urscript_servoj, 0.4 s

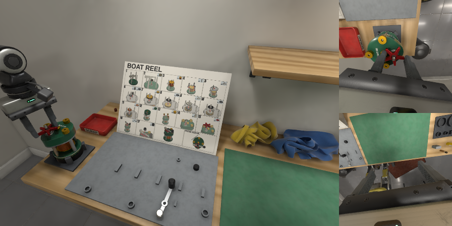R joints 131 64 -98 100 -66 115 -140, 370 -330 362, 0 0 -100, 0 -100 0, 110. L joints 115 78 -117 90 95 -88 -100, 411 476 152, 0 0 -100, -94 35 0, 46. Torso joints 419. Base. Head 13 36. Camera 126 20 482, 79 18 -58, 23 -97 0
servoj([2.2889, 1.1251, -1.7061, 1.7535, -1.1521, 2.0120, -2.4391]) # right
rq_move(0) # right
servoj([2.0023, 1.3648, -2.0364, 1.5725, 1.6581, -1.5295, -1.7415]) # left
rq_move(149) # left
set_torso([0.419])
set_base([0.000, 0.000, 0.0000])
set_head([0.2286, 0.6212])

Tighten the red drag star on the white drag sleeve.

servoj([2.2896, 1.1247, -1.7059, 1.7525, -1.1518, 2.0128, -2.4396]) # right
servoj([1.9682, 1.3558, -2.0006, 1.5528, 1.6537, -1.5345, -2.6800]) # left
rq_move(171) # left
